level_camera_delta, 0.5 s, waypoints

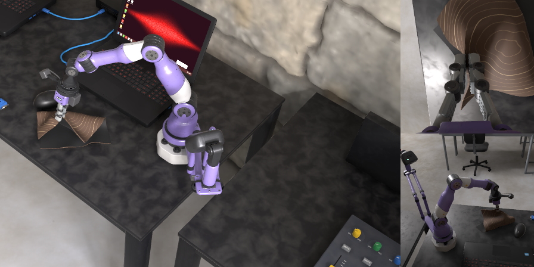R -273 1391 1321, -21 98 -3, 50 14 85, 3. Camera 2234, 9 73 68, 99 -12 0

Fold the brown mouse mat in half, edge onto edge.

R490498515500509506497
